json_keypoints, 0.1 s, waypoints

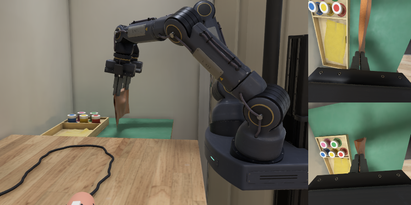R 484 -319 185, 17 -3 -98, -97 16 -17, 2. L 513 -150 184, 17 -3 -98, -97 16 -18, 3. Base. Camera 434 1077 362, -5 -98 -17, -100 5 0
{"right": {"points": [463.3, -315.3, 302.8, 494.5, -320.7, 186.5, 473.0, -317.2, 182.7]}, "left": {"points": [492.1, -145.7, 301.7, 502.2, -147.8, 181.6, 524.1, -151.4, 185.6]}, "base": [0.0, 0.0, 0.000]}

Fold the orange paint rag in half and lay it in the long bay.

{"right": {"points": [499.6, -246.6, 301.4, 535.3, -252.9, 186.6, 516.0, -249.7, 182.2]}, "left": {"points": [529.5, -76.6, 300.2, 543.3, -79.2, 180.3, 568.0, -83.3, 186.0]}, "base": [0.1, 0.0, 0.001]}
